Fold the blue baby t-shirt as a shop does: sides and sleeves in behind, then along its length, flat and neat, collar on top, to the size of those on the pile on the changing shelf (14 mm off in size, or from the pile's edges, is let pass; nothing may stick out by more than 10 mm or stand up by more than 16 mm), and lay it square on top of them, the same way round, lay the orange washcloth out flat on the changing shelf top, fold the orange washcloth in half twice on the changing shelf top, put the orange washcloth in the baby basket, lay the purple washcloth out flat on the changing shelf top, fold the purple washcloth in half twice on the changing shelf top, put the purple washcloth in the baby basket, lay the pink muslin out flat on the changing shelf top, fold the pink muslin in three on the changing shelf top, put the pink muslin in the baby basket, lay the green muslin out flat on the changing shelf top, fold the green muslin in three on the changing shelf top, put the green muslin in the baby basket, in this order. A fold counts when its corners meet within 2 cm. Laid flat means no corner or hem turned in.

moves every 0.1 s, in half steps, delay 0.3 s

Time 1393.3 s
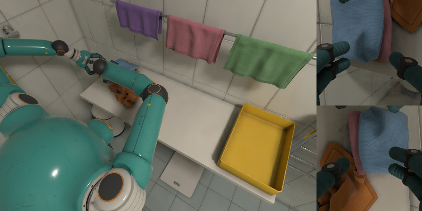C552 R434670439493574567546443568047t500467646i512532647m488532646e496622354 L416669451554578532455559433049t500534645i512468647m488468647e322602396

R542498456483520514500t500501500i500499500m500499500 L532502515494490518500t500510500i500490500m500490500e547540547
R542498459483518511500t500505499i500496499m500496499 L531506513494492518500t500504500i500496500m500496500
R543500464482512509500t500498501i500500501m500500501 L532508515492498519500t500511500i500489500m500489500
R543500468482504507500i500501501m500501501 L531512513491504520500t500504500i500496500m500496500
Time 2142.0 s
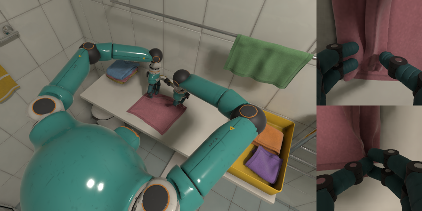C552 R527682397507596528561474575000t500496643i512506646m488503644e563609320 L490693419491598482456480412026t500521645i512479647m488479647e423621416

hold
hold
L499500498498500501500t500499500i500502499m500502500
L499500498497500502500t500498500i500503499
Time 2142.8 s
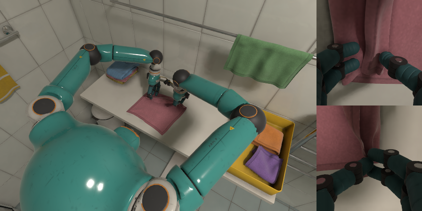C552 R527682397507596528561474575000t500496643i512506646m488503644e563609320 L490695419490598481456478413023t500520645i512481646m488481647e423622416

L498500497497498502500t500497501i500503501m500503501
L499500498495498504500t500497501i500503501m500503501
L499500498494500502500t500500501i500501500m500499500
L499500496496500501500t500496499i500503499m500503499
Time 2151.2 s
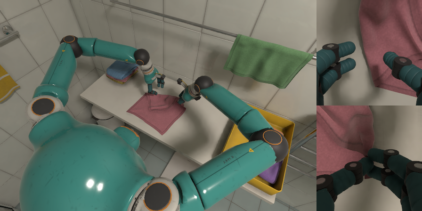C552 R529676397476586544561478576000t500497643i512506646m488503644e574616304 L497680417528596507451520415034t500526645i512475647m488475646e406613417

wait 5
L494502489498488504500
L487502477495474507500m500499500
L486502473495470509500
L486504476495470509500t500501500i500499500e513486497
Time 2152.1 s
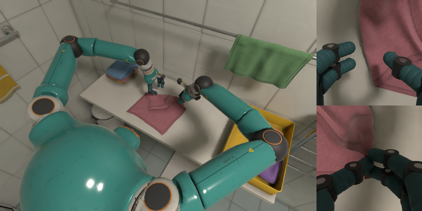C552 R529676397476586544561478576000t500497643i512506646m488503644e574616304 L497680416527596507453519414034t500526645i512475647m488475646e407613417

L487506477495470509500
L487506480495468509500
L488510479495468509500
L489510480495470509500i500499500m500499500
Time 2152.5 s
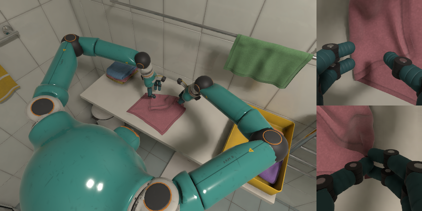C552 R529676397476586544561478576000t500497643i512506646m488503644e574616304 L494681411520598508470514406035t500527645i512475647m488475646e408611417

L491510482495470509500
L492510483495470509500
L493512485495470509500
L494514487495470509500t500501500m500499500
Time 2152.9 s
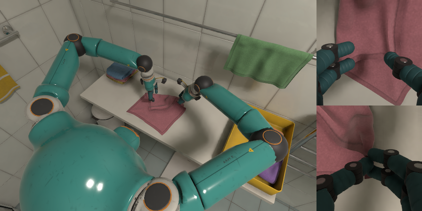C552 R529676397476586544561478576000t500496643i512506646m488503644e574616304 L491683406510599508495509400037t500527645i512474647m488474646e412611417

L494516487495470509500
L496516488496472508500
L497522487497484505500
L499530486
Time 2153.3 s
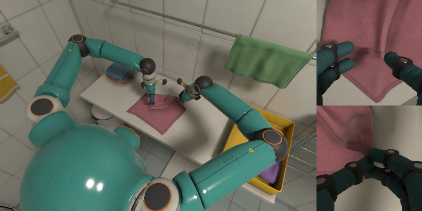C552 R529676397476586544561478576000t500496643i512506646m488503644e574616304 L489686403502600506517505402038t500528645i512473647m488473647e416612416

L500534490
L501530492
L501524494
L500518497e503502500
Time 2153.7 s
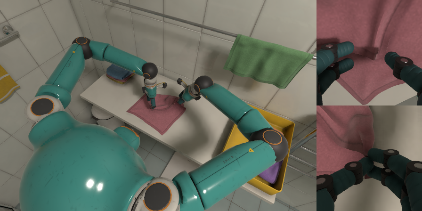C552 R529676397476586544561478576000t500496643i512506646m488503644e574616304 L489691401499600504524504403038t500528645i512473647m488473647e418614416

L500512500
L500508500
L500508500
hold
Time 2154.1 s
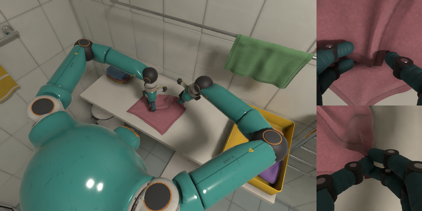C552 R529676397476586544561478576000t500496643i512506646m488503644e574616304 L489696400499600504524504403038t500528645i512473647m488473647e420617416

L500502500
hold
hold
Lt500497500i500502500m500502500
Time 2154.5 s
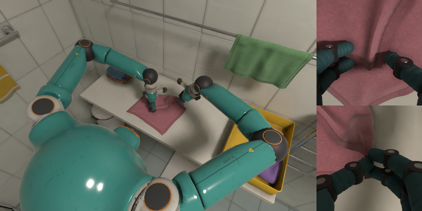C552 R529676397476586544561478576000t500496643i512506646m488503644e574616304 L489697400499600504524504403038t500528645i512473647m488473647e420617416

L500500497t500492498i500506499m500506499
L502500496503498500500t500488497i500510498m500510498
L502500496t500487496i500511497m500510497
L500500497503500500500t500490497i500509498m500509498
L500500497t500493499i500507499m500506499
L502500496501500502500t500496500m500505500
L502500496503500500500t500497500i500504500m500504500
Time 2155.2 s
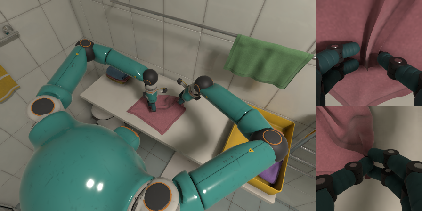C552 R529676397476586544561478576000t500496643i512506646m488503644e574616304 L489697399499600505525506403018t500517643i512482645m488482645e421617416

L502500496503500500500
L500500497t500498500i500502500m500502500
L500500497501500502500t500499501
L500500497i500502500m500502500
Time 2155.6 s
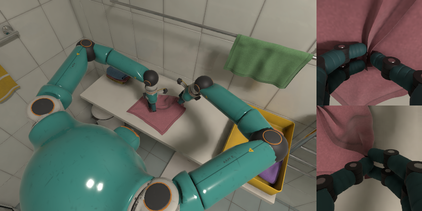C552 R529676397476586544561478576000t500496643i512506646m488503644e574616304 L489697398498600507525508403003t500509642i512490644m488489644e422617416

L502500496503500500500t500496499i500504499m500504499
L502500496i500504499m500504499
L501500494503500500500t500495498i500504499m500504499
Lt500496499m500504500
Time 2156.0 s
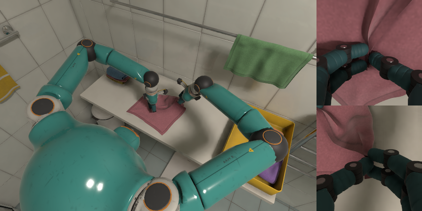C552 R529676397476586544561478576000t500496643i512506646m488503644e574616304 L489697398498600508524509403000t500508642i512491644m488491644e423617416

L500500497i500504500m500503500
L502500499501500502500t500497499i500504499m500503499
L500500497t500496499i500505499m500503499
L500500497503500500500m500504499
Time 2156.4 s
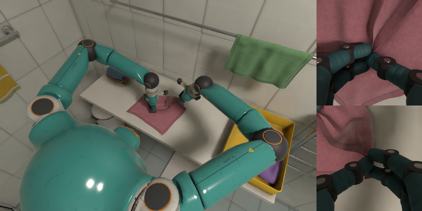C552 R529676397476586544561478576000t500496643i512506646m488503644e574616304 L489697397498599510525510404000t500504641i512494644m488494643e423617416

Lt500496499
L502500499i500504499m500504499
Lt500495499m500504499
Lt500495498i500504499m500505499
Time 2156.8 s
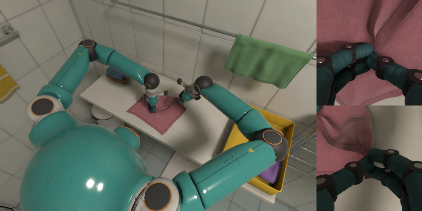C552 R529676397476586544561478576000t500497643i512506646m488503644e574616304 L490697397497599512524512404000t500503642i512497644m488495644e424616415

hold
Lt500495498i500504499m500506498
Li500505498
Lt500494497
Lm500506497
hold
L500498500
L498492504
L498486507
L499484508
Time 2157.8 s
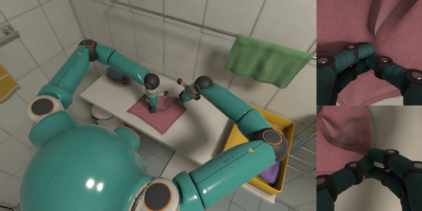C552 R529676397476586544561478576000t500496643i512506646m488503644e574616304 L490697396497599512524512404000t500502642i512498644m488496645e424616415

L499484508
L497484510
L496484508
L498490504
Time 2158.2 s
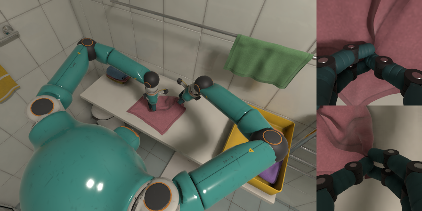C552 R529676397476586544561478576000t500496643i512506646m488503644e574616304 L489695398497599512524512404000t500502642i512498644m488496645e423615415

hold
hold
L501500504497500500500m500506498
L498500507496500498500t500498499i500501499m500503499
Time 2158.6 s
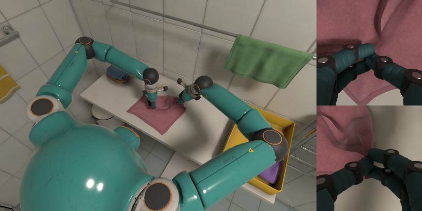C552 R529676397476586544561478576000t500496643i512506646m488503644e574616304 L489692399497599512525512404000t500502642i512498644m488496645e422613416

L498500507493500498500t500510502i500490501m500492501
L498500507493500498500t500510503i500491502m500493501
L498502507493500498500t500517503i500484502m500485501
L498504504493500498500t500507501i500493501m500494501
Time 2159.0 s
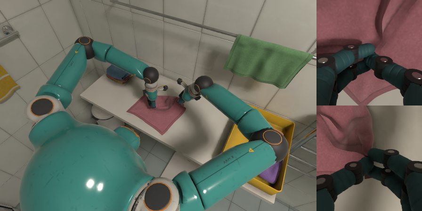C552 R529676397476586544561478576000t500496643i512506646m488503644e574616304 L489692400498600509525510404000t500503642i512497644m488496645e420614416

L500504503492500499500t500511501i500489501m500489501
L500502503493500498500t500514500i500486500m500486500
L498508501496500498500
L499512498
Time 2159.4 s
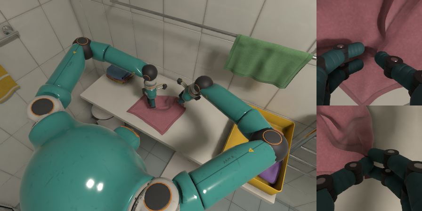C552 R529676397476586544561478576000t500497643i512506646m488503644e574616304 L489692401499600505525505403015t500517645i512485646m488484646e419615416

L500516500i500497500m500497500
L501516502
L500514500
L500510500
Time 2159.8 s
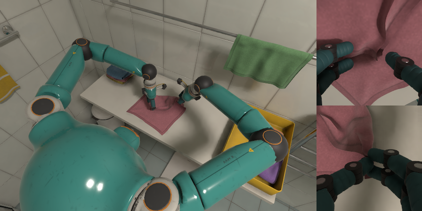C552 R529676397476586544561478576000t500497643i512506646m488503644e574616304 L489694401500600501525501403042t500530645i512472646m488471646e418617417

L500510500
L500508500
L499506498
hold
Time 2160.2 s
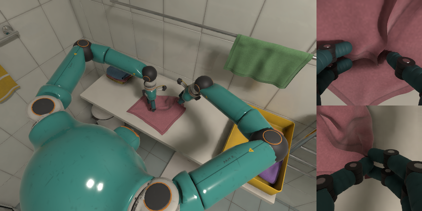C552 R529676397476586544561478576000t500497643i512506646m488503644e574616304 L489697401500600501525501403042t500530645i512471646m488471646e418618417

L500502500
hold
hold
L500502497t500498500i500502500m500502500
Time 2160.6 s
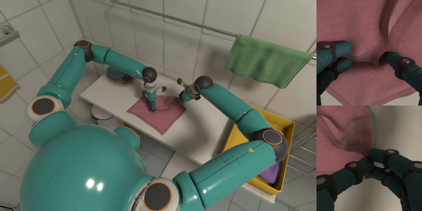C552 R529676397476586544561478576000t500497643i512506646m488503644e574616304 L489698401500600501525501403042t500530645i512471646m488471646e418618417

Lt500496500i500503500m500503500
L502502496t500491498i500507499m500507499
L502502496t500487497i500510498m500510498
L501500494t500488497i500510498m500510498
L502500496501500502500t500491498i500508499m500509499
L502500496t500494499i500507499m500507499
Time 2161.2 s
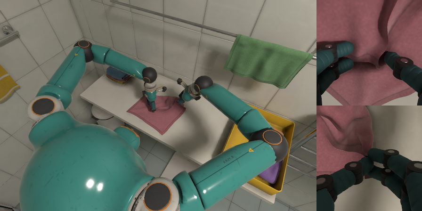C552 R529676397476586544561478576000t500497643i512506646m488503644e574616304 L489698401500600501525501403035t500526645i512474646m488474646e418618417

Lt500495499i500506499m500506499
L500500497t500496499i500505499m500505499
L502500496t500496500i500504500m500504500
L502500496i500503500m500503500
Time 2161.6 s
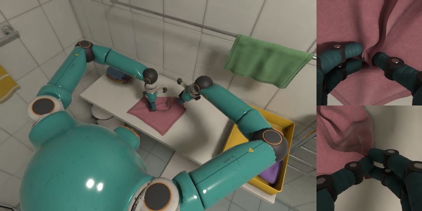C552 R529676397476586544561478576000t500497643i512506646m488503644e574616304 L489698399499600502525502403010t500513642i512486644m488486644e419619417

L502498496t500497500i500503500m500503500
L501500494t500497500i500504500m500503500
L501500494502500499500t500497499i500504499m500503499
L501500494t500496499i500505499m500504499
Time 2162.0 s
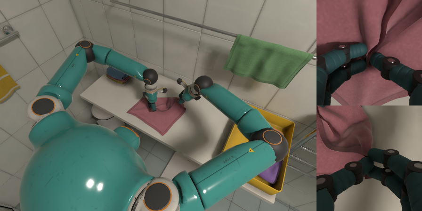C552 R529676397476586544561478576000t500497643i512506646m488503644e574616304 L489698399499600502525502403002t500509642i512490644m488490644e420619416

L502500496t500495499m500504499
L502502496i500505498m500504499
L502500496t500494498i500506498m500505499
L500500497501500502500
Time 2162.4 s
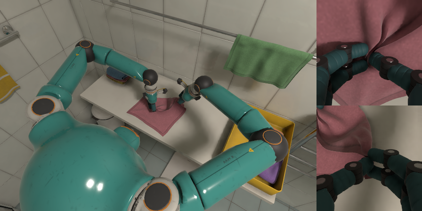C552 R529676397476586544561478576000t500497643i512506646m488503644e574616304 L489698398500600503525503403000t500508642i512491644m488492644e420618416

Li500507498
Lt500494497m500505498
L500500497
Lt500493497
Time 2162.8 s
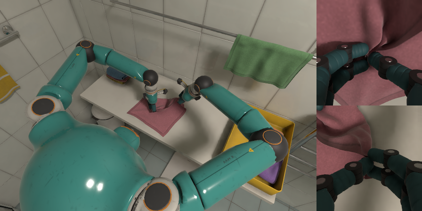C552 R529676397476586544561478576000t500497643i512506646m488503644e574616304 L490698397499600503525503403000t500507643i512491645m488493645e421618416

hold
Lm500505498
hold
hold
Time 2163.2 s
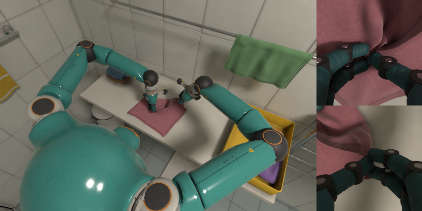C552 R529676397476586544561478576000t500497643i512506646m488503644e574616304 L490698397499600503525503403000t500507643i512491645m488493645e421618416

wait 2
L498494504
L498486507
L499482508m500506498
L497482510i500507497
L497484512
L497484510
L497482510
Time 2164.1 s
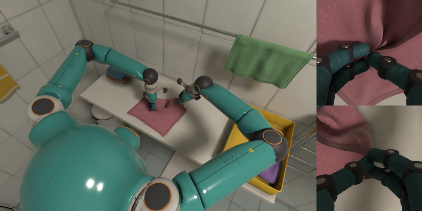C552 R529676397476586544561478576000t500497643i512506646m488503644e574616304 L489695398499600503525503403000t500506643i512492645m488494644e420616416

L499484508
L499490506
hold
hold
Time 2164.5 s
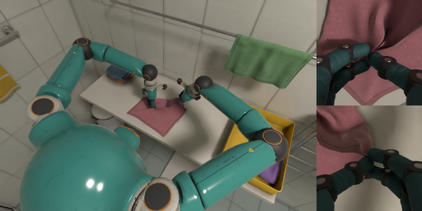C552 R529676397476586544561478576000t500497643i512506646m488503644e574616304 L489692400499600503525503403000t500506643i512493645m488494644e418615416

hold
R500500500499502498500 L496490508503512495500e486486501
R500500500498502497500 L491480517504522489500
R499498498 L489474522503526488500
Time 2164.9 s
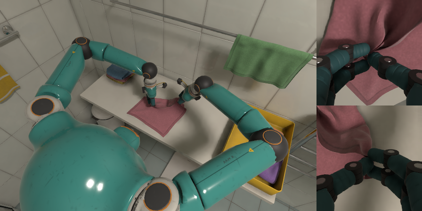C552 R529676397476586544561478576000t500497643i512506646m488503644e574616304 L489690401499600503525503403000t500506643i512493645m488494644e418614416

R500498500499500496500 L489476519503524488500
R500498500498502494500 L492478519503524488500
R500498500496502495500 L493480521503526490500
L495480522503526490500
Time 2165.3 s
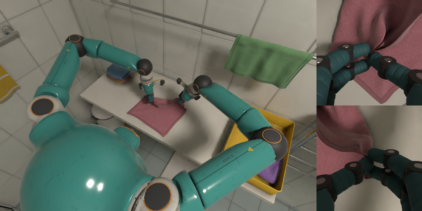C552 R529676397478587544561477576000t500497643i512506646m488503644e574615305 L487685405509599505508505400000t500506643i512493645m488494644e410611417

R500500500498500497500 L495480522503526488500
R499500498496502495500 L496480521505524491500
R498498501495502494500 L496478521509524495500
R500496500497502492500 L499476521510522497500
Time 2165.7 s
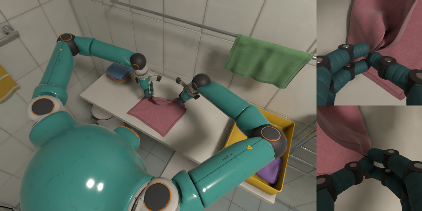C552 R529676397480588542561477576000t500497643i512506646m488503644e573614306 L486682409516599505491506401000t500506643i512493645m488494644e404610417

R501496502498502494500 L499478524510522497500
R500498500496502495500 L500480523510522497500
R501498502496502495500 L500482523509524495500
R501498502497502492500 L503486523511524494500
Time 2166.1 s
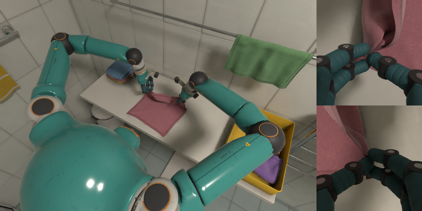C552 R529675397486591540561476575000t500497643i512506646m488503644e572612308 L486676414522597508473514405000t500506643i512493645m488494644e398609416

R501498502497502492500 L505492522510522497500
R500500503496502495500 L509498524509518498500
R502502503496502495500i500492497 L512502524507516499500t500493497
R502504503496502495500 L513506526508516501500
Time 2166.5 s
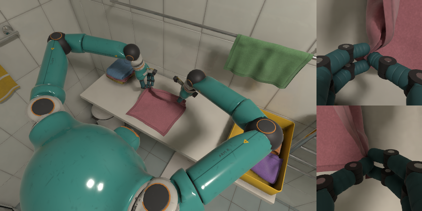C552 R529675397490592538561476575000t500497643i512506646m488503644e570611310 L486673418527596510459521411000t500506643i512493645m488494644e396608416

R501504504496502495500 L513508526508514501500
R502506503498502494500t500507497 L513512523507514499500
R504506505498500494500 L512512521507514499500
R502508503499500496500m500495498e492492509 L511514517507510499500e511502501
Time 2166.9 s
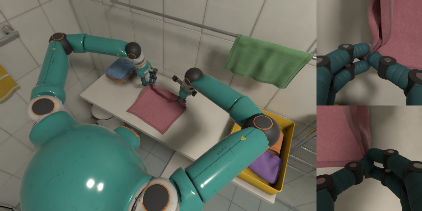C552 R530675398494593536562476575000t500497642i512506646m488503644e569610312 L489674424528595513448526419000t500506643i512493645m488494644e397609416

R502508503501502494500i500494497e493492508 L511516514507506499500
R502508503502502493500m500494498 L510520510506506498500
R501512502501502494500 L507524509504504499500
L505514506
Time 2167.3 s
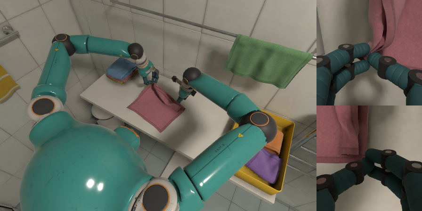C552 R531677399498594535561473574000t500498642i512503645m488503645e567609315 L492677428530594516441531425000t500506643i512493645m488494644e400611417

hold
hold
hold
hold
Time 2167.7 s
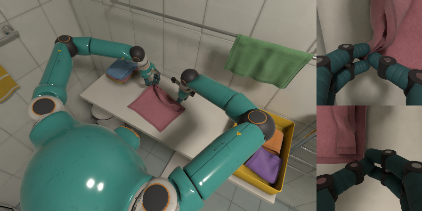C552 R531678399501594535561472574000t500497642i512503645m488503645e567609315 L493680430531594517440533427000t500506643i512493645m488494644e401612417

R502500496497500500500 L511510514494502505500
R504498489493500501500t500503499i500497499m500497499 L522518528489502512500
R504498486490500500500t500495501i500504500m500504500 L526524530488500514500
R504500486488502502500t500491502i500507501m500507501 L527526527487500513500
R502500486488502502500t500487502i500511501m500512501 L527534527487502510500
